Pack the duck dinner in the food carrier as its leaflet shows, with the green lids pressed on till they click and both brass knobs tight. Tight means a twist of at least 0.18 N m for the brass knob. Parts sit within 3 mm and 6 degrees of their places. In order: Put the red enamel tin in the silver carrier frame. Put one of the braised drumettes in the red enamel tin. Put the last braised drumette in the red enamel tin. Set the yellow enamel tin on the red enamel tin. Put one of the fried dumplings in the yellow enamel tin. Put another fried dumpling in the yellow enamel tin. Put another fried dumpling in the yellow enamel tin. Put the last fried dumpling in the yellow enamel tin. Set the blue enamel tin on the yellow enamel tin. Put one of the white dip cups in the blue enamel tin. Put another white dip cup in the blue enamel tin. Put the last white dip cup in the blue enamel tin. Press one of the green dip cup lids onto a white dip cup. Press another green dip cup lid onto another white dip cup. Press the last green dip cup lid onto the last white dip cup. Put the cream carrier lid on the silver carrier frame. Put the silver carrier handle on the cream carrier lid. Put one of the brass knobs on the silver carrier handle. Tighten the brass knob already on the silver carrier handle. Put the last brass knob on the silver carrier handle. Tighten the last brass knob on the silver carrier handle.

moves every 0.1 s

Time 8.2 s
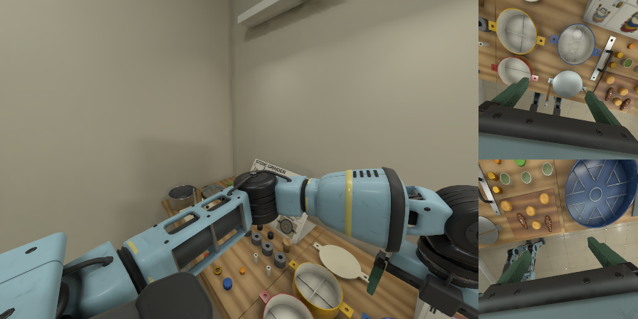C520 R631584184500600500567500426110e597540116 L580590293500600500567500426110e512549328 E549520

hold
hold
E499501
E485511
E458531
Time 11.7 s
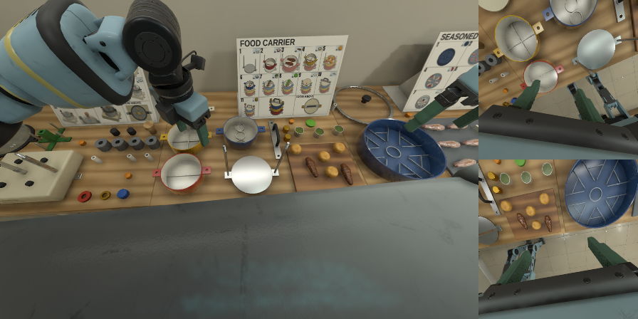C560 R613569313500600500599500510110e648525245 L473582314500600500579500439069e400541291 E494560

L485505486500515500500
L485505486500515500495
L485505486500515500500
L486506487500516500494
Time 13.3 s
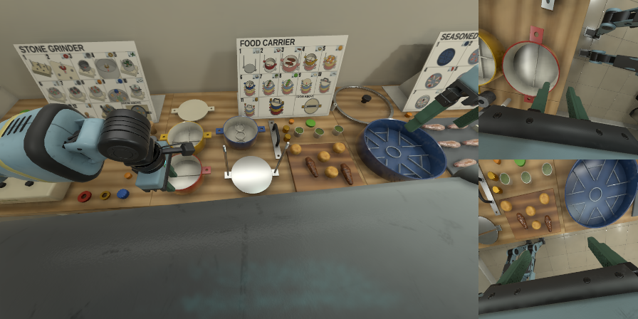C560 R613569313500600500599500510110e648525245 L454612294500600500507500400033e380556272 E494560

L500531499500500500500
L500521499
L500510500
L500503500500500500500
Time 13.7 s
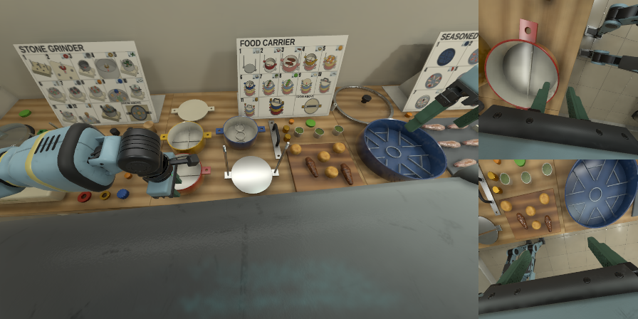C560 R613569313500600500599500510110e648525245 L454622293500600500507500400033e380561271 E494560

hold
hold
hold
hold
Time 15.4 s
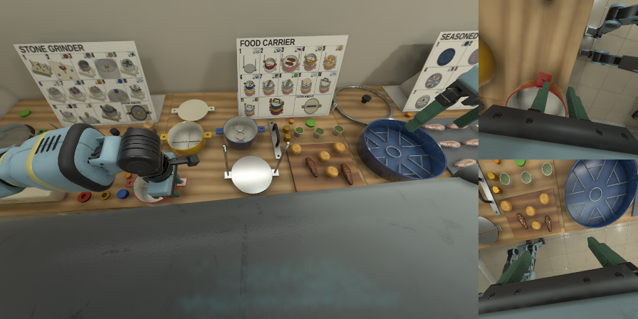C560 R613569313500600500599500510110e648525245 L454622293500600500507500400033e380561271 E494560

L492500496500501500500
L485500493
L480501491500501500500
L476501488500501500500
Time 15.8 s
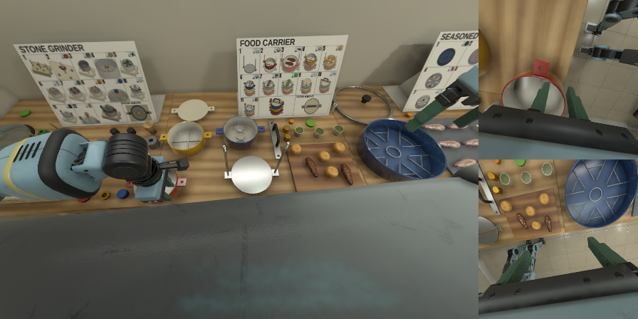C560 R613569313500600500599500511110e648525245 L447622290500600500505500400033e376560265 E494560

L474501486500502500500
L474501487
L476502488500501500500
L480506490
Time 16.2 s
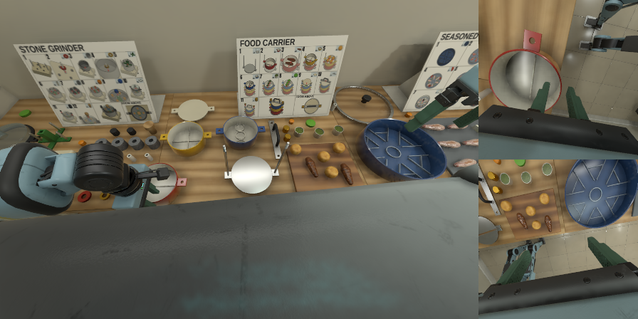C560 R613569313500600500599500510110e648525245 L437622285500600500503500400033e368557253 E494560

L486512493500501500500
L492518497
L496521499e501504499
L499519500
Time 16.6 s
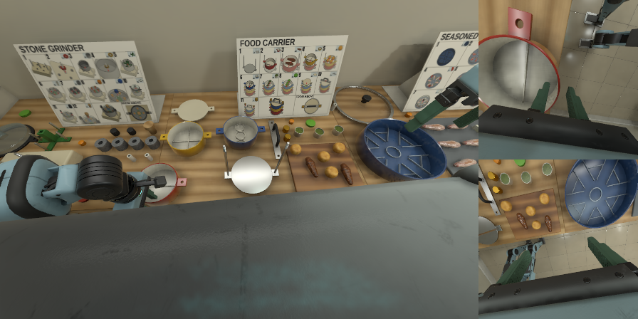C560 R613569313500600500599500510110e648525245 L433631283500600500502500400033e366558249 E494560

L500513502
L500507500
hold
hold
hold
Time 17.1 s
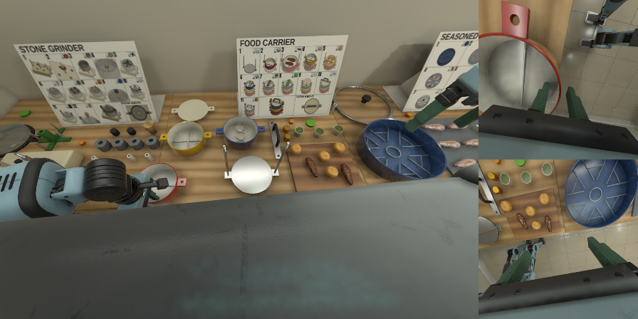C560 R613569313500600500599500510110e648525245 L433633283500600500503500400033e366559249 E494560

L501501500499500500483
L501502500499500501467
hold
hold
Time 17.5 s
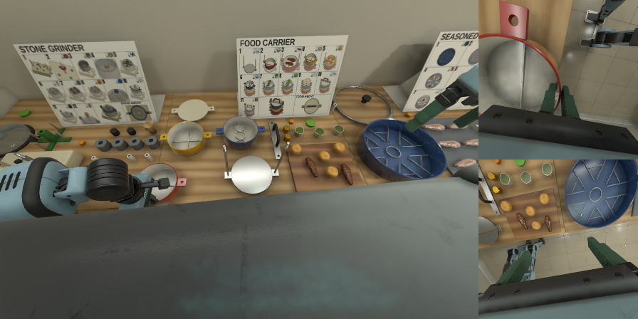C560 R613569313500600500599500510110e648525245 L433634283499600500503500400013e367560250 E494560

hold
hold
hold
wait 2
R500501500500497500500 L500496499
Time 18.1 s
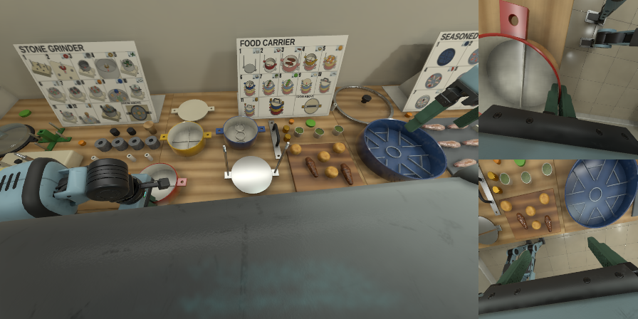C560 R613569313500600500599500510110e648525245 L433634283499600500503500400004e367560250 E494560

R499503500500493500497 L501490499
R498505499500489500507e500496499 L500482501
R498506499500486500497e499490498 L499476502
R499506500500483500500e499494499 L500473503
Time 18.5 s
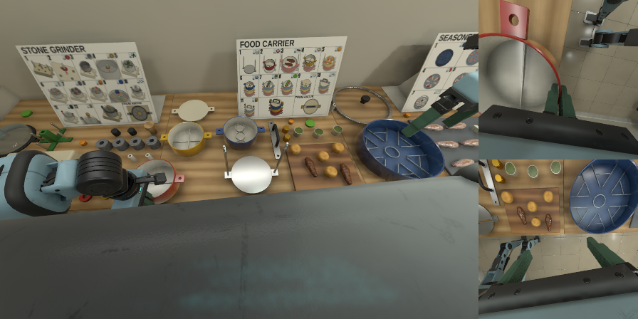C560 R612572313500600500596500529104e648525245 L433626284499600499503499400004e366557250 E494560

R499508500500482500495 L503474502
R499506501500482500500 L506472503
R499506501500482500500 L509473502
R498507500500482500500 L511476501500499500500
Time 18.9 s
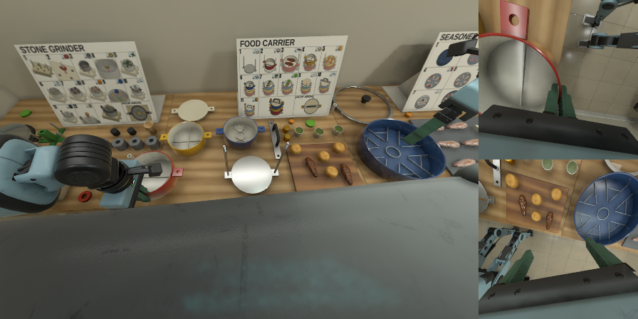C560 R612574313500600500586500551102e648526245 L435616284499600499503499400004e366553252 E494560

R497507499500482500495e500499500 L513476501
R497506500500482500500e499497501 L513476502
R497506500500482500500 L513475503501499500500
R497507500500482500500 L514476502
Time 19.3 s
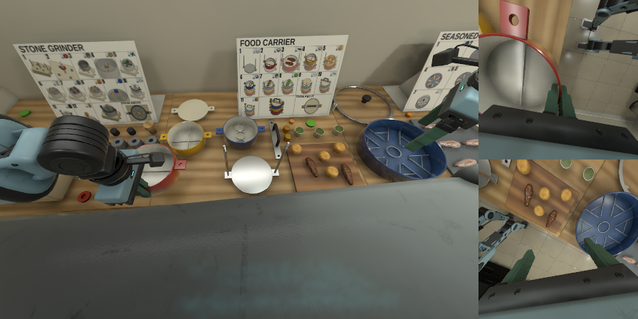C560 R610577312500600500567500574097e648526245 L442603285499600499505499400004e369550258 E494560

R499505501501482500496 L515475503
R499507500500482500500e500497500 L515477502e510488517
R498507501500482500497e498490500 L514477502500499500500e510487516
R498507501500482500500e499494501 L513476503e510488515
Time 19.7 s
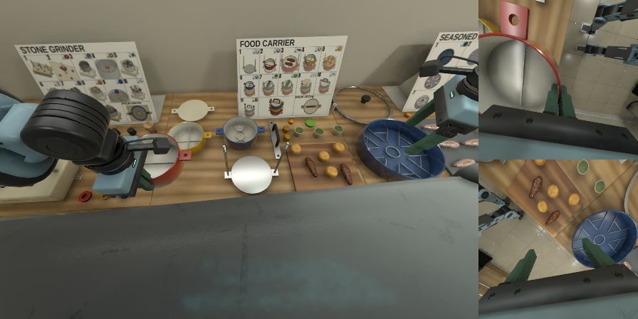C560 R610581313500600500544500590090e648526246 L448594286499600499505499400004e373546266 E494560

R498508500500482500500 L513477503e510489516
R498507500500482500500 L515477503
R498508500500482500496 L517479502500499500500
R499506500500482500500 L520481503
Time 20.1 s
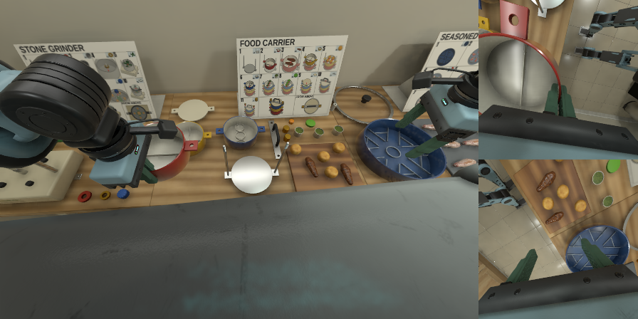C560 R609583313500600500518500598086e648528247 L455584287499600499506499400004e379541273 E494560

R498507500500482500497 L521484503
R498507500500482500500 L523487504
R498507499500482500500e499496500 L524490504
R498507499500482500500e499494500 L525492504e523492518
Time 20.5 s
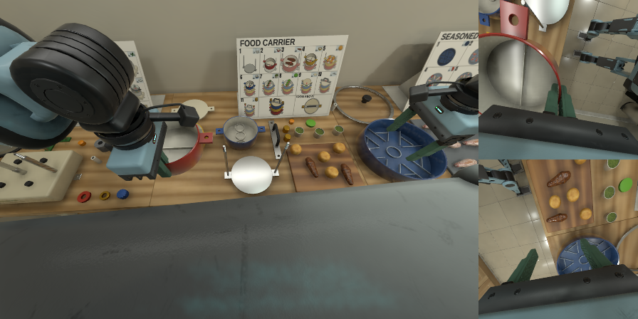C560 R608586312500600500490500600083e648528246 L465579288499600498506499400004e388537282 E494560

R498506500500482500495 L526492504
R499506501500482500500 L527492504
R499510501500482501500 L528496504
R498507501500482501500 L527494505
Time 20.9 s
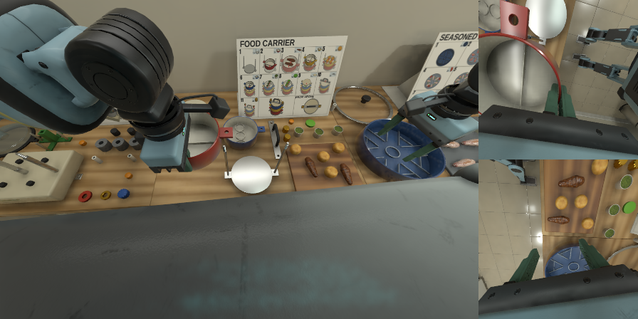C560 R607590313500600500464500593078e648531248 L476577291499600499506499400004e399536290 E494560

R497507500500482500496 L526495504
R496509500500482500500 L526497503
R496511501500482500500 L527500503
R497512501500482500500 L528501504
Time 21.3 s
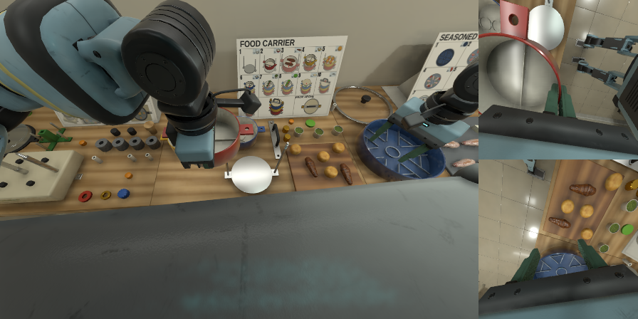C560 R606594313500600499440501580074e648530249 L488577292499600499506499400004e411534296 E494560

R497513500501482500497 L528501504
R497513500501482500500 L527500504
R497513501500482500500 L527499504
R497512501500482500500 L527498504
